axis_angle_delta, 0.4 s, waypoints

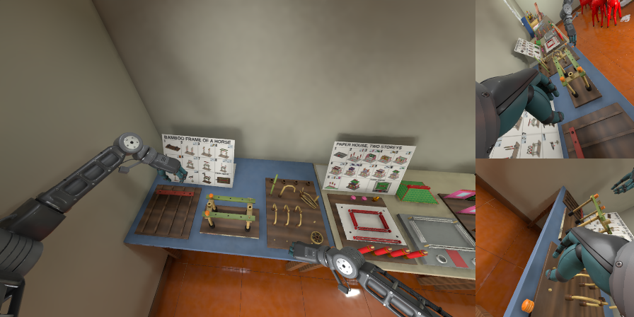R 393 -237 67, 25 -2 -97, 12 99 1, 19, tips 15 23 124, 15 69 125, 6 43 74, -10 41 65. L 579 306 282, 0 0 -100, -10 100 0, 36, tips 15 -21 125, 24 -72 125, 6 -72 125, -10 -40 66. Base. Camera 237 7 855, 64 6 -76, 9 -100 0

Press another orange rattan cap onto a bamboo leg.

right position: -0.2 -6.6 -3.0; rotation: -0.16 -0.92 -0.37 2.6; gripper: 1.7; thumb: 0.0 0.1 0.0; index: 0.0 0.0 0.0; middle: 0.0 0.0 0.0; ring: 0.0 0.0 0.1
left position: 0.0 -0.1 0.0; gripper: 3.6; thumb: 0.0 0.0 0.0; index: 0.0 0.0 0.0; middle: 0.0 0.0 0.0; ring: 0.0 0.0 -0.1
base: 0.0 0.0 0.0
